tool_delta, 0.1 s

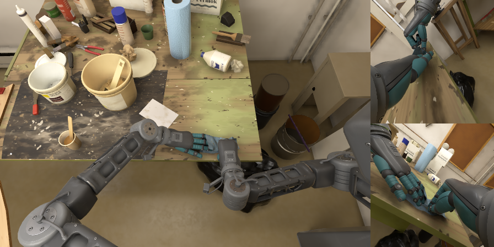R 105 769 292, -1 88 48, 1 -48 88, 0, tips 14 41 125, 17 51 126, 6 45 63, -10 43 56. L -18 817 306, 19 98 10, -98 19 4, 27, tips 56 -104 74, 26 -141 100, 4 -151 104, -17 -143 97. Base. Camera 1587, -3 89 46, 100 4 0

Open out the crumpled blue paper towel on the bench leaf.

R498495505501499499500t504524490i503479490m500500500r500500500 L502496498494501499485i506512511m507517514r486501498 B500500500
